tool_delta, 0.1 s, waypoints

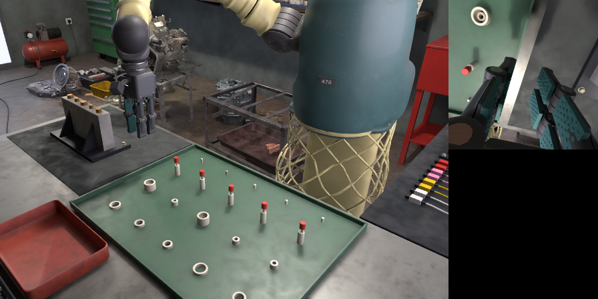R -213 396 858, -1 100 1, -74 -1 68, 30. Camera 522, 0 48 88, 100 0 0

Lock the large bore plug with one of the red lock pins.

R495477514501501501501
